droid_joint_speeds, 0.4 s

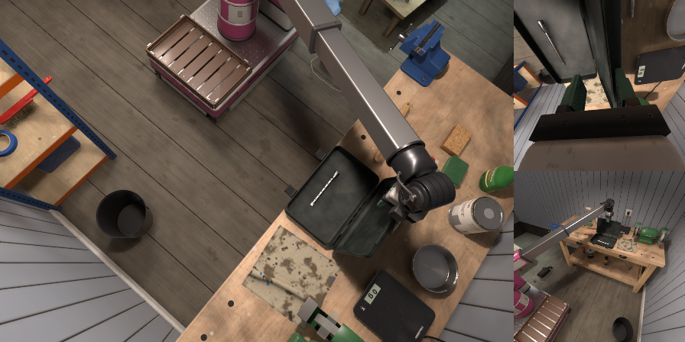R joints -58 107 378 408 1 -105 58, 612 1087 236, 0 4 -100, 0 100 4, 48. Camera 1005 840 1081, -26 -10 -96, -64 76 9

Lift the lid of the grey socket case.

[0.00, 0.00, 0.002, 0.000, 0.02, 0.02, 0.01, 0.49]
